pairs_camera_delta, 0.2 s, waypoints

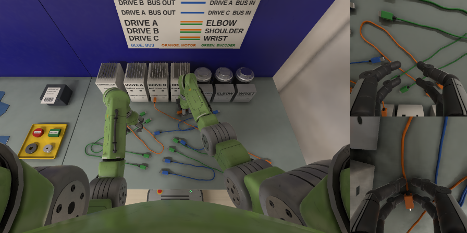R 54 -34 919, -2 48 88, 29 84 -45, 8, tips 19 -11 146, 18 12 146, -18 15 147, -18 -17 147. L -210 53 771, 0 45 89, -100 -1 1, 29, tips 19 22 147, 18 -22 147, -18 -23 147, -18 23 146. Base. Head 0 62. Camera 1650, 0 -47 -88

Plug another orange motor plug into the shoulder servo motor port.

R: position x=+0 y=+1 z=+1 rotation rx=+0.0 ry=+0.0 rz=+0.1 grip=-7 thumb thumb_x=+0 thumb_y=+4 thumb_z=+0 index index_x=+0 index_y=-4 index_z=+0 middle middle_x=+0 middle_y=-1 middle_z=-1 ring ring_x=+0 ring_y=-1 ring_z=+0 | L: position x=+0 y=+0 z=+0 rotation rx=+0.1 ry=-0.1 rz=+0.0 thumb thumb_x=+0 thumb_y=+0 thumb_z=+0 index index_x=+0 index_y=+0 index_z=+0 middle middle_x=+0 middle_y=+0 middle_z=+0 ring ring_x=+0 ring_y=+0 ring_z=+0
